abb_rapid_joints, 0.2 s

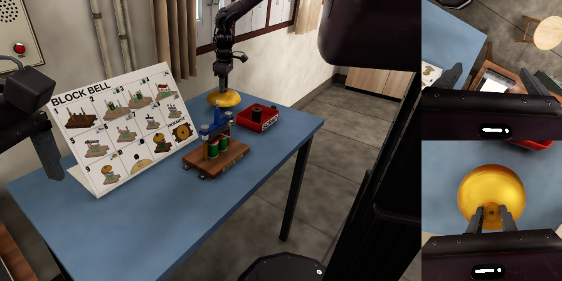R joints 76 63 -115 69 -53 6 104, 452 -496 920, 0 0 -100, 8 100 0, 31. L joints -32 124 11 100 -60 24 120, 451 439 1159, 0 0 -100, 0 100 0, 110. Torso joints 920. Base. Camera 180 572 1382, 25 -79 -56, -96 -29 0
T_ROB_R: MoveAbsJ [75.8,63.0,-114.8,68.8,-52.5,6.4,104.0], vmax, fine, tool0;
T_ROB_R: g_MoveTo 31.2;
T_ROB_L: MoveAbsJ [-31.5,124.4,11.4,100.1,-60.2,24.2,119.8], vmax, fine, tool0;
T_ROB_L: g_MoveTo 110.0;
Set_torso [920.4];
Set_base [0.0,0.0,0.0];

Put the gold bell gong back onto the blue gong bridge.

T_ROB_R: MoveAbsJ [83.5,67.3,-115.9,80.4,-58.1,2.5,100.9], vmax, fine, tool0;
T_ROB_R: g_MoveTo 22.1;
T_ROB_L: MoveAbsJ [-31.4,124.4,11.3,100.0,-60.2,24.2,119.7], vmax, fine, tool0;
